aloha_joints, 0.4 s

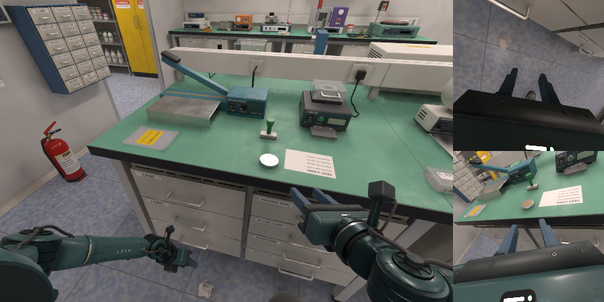R joints 69 50 -96 143 -6 -70 -85, 424 -72 934, 86 39 -34, 36 -92 -15, 44. L joints 31 41 -85 64 -94 21 18, 387 244 472, 21 -36 -91, 7 -92 38, 44. Torso joints 327. Head 15 38. Camera 113 22 1268, 76 20 -62, 26 -97 0
[0.536, 0.720, -1.476, 1.123, -1.649, 0.373, 0.309, 0.40, 1.211, 0.872, -1.680, 2.496, -0.097, -1.223, -1.488, 0.40, 0.327, 0.261, 0.664]

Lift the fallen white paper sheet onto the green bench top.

[0.474, 0.574, -1.469, 0.903, -1.661, 0.255, 0.254, 0.40, 1.210, 0.872, -1.680, 2.496, -0.100, -1.223, -1.488, 0.40, 0.327, 0.261, 0.664]
